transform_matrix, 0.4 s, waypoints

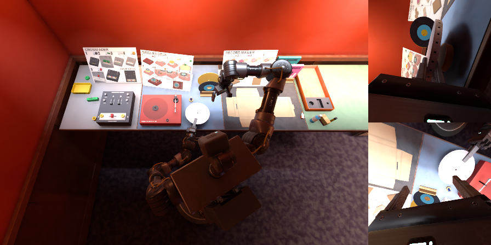R 456 -358 270, 0 0 -100, 0 100 0, 110. L 462 -179 59, 70 -71 -2, -2 2 -100, 14. Base. Camera 14 167 1273, 36 -20 -91, -50 -87 -1
right matrix: -1.000 0.000 -0.001 0.456 0.000 1.000 0.001 -0.358 0.001 0.001 -1.000 0.270; gripper: 0.110
left matrix: -0.711 -0.016 0.703 0.462 -0.703 0.016 -0.711 -0.179 0.000 -1.000 -0.022 0.059; gripper: 0.014
base: 0.000 0.000 0.000

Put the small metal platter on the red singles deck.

right matrix: -1.000 0.000 0.000 0.455 0.000 1.000 0.000 -0.357 0.000 0.000 -1.000 0.271
left matrix: -0.685 0.045 0.727 0.501 -0.728 -0.010 -0.685 -0.136 -0.023 -0.999 0.039 0.148; gripper: 0.000
